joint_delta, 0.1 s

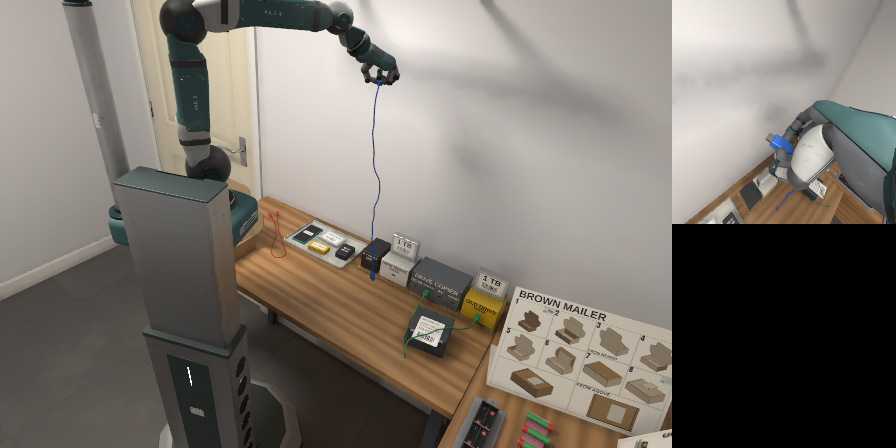R joints 52 -9 103 41 43, 391 -371 710, 48 5 -88, 9 -100 -1, 5, tips 18 33 106, 19 61 107, 6 46 63. Torso joints 868. Base. Camera -804 -560 1005, 82 20 -54, 27 -96 6

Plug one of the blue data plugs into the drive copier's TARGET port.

R534501522477497495t501508496i501492496m500500500 B500500500
